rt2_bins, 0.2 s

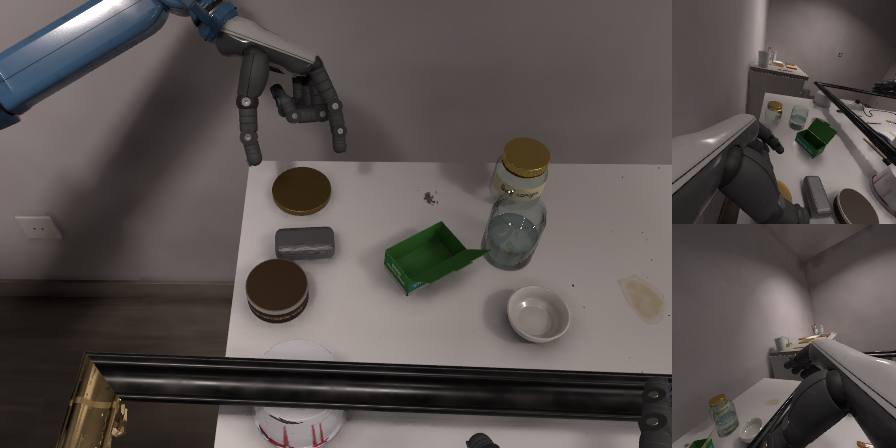R 661 -485 221, 66 53 -53, 75 -54 38, 136, tips 21 -15 175, 30 148 177, 6 149 178, -18 150 173, -40 147 146. L 784 23 118, -38 -59 -71, -85 53 0, 70, tips 22 -5 178, 22 -129 180, 9 -62 104, -14 -57 92, -30 -56 83. Camera 366 -483 790, 42 43 -80, 71 -70 0

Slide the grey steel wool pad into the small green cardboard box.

0 128 128 128 128 128 128 0 128 128 128 128 128 128 128 128 128 128 128 128 128 128 128 124 118 118 134 123 107 103 128 128 128 128 128 128 128 128 128 128 128 128 128 128 128
